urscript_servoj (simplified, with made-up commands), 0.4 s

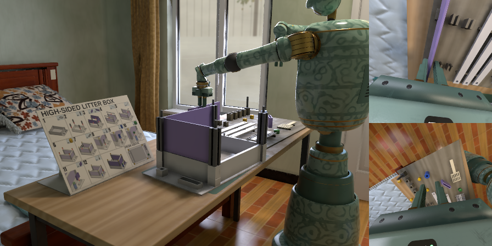R joints 112 46 -97 98 -115 114 -75, 481 -234 1133, 0 0 -100, -100 0 0, 24. L joints 79 20 -84 36 109 -94 -34, 623 267 900, -1 0 -100, -98 -19 1, 16. Torso joints 373. Base. Camera -746 1544 1265, 75 -62 -23, -64 -77 0
right: servoj([1.9542, 0.7990, -1.6858, 1.7190, -2.0155, 1.9977, -1.3124])
right: rq_move(199)
left: servoj([1.3862, 0.3429, -1.4658, 0.6297, 1.8997, -1.6403, -0.5958])
left: rq_move(218)
set_torso([0.373])
set_base([0.000, 0.000, 0.0000])

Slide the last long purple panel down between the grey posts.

left: servoj([1.3681, 0.3202, -1.4619, 0.5849, 1.8807, -1.6107, -0.6301])
set_base([0.000, 0.000, 0.0002])
